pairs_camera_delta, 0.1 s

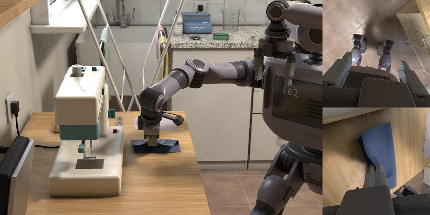R -28 113 1789, 1 66 75, 4 -75 66, 2. L 343 -87 1647, -1 95 31, -74 -22 64, 94. Camera 710, 1 -95 -31

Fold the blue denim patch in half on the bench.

R: position x=+0 y=+0 z=+0 rotation rx=-0.1 ry=-0.1 rz=+0.0 grip=-2 | L: position x=+0 y=+0 z=+0
